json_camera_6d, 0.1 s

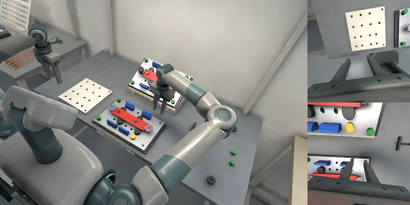R 28 41 1051, -10 70 71, 80 48 -36, 40. L -547 -133 1025, -9 70 71, 85 42 -31, 66. Base. Camera 867, 9 -70 -71
{"right": {"position": [0.028, 0.041, 1.051], "rotation": [0.596, -0.529, 0.604, 0.797, 0.483, -0.363], "gripper": 0.040}, "left": {"position": [-0.547, -0.133, 1.025], "rotation": [0.515, -0.573, 0.638, 0.852, 0.423, -0.308], "gripper": 0.066}, "base": [0.000, 0.000, 0.000]}

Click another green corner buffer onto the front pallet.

{"right": {"position": [0.093, 0.067, 1.033], "rotation": [0.688, -0.468, 0.555, 0.719, 0.540, -0.437], "gripper": 0.040}, "left": {"position": [-0.547, -0.133, 1.025], "rotation": [0.515, -0.573, 0.638, 0.852, 0.424, -0.308], "gripper": 0.066}, "base": [0.000, 0.000, 0.000]}
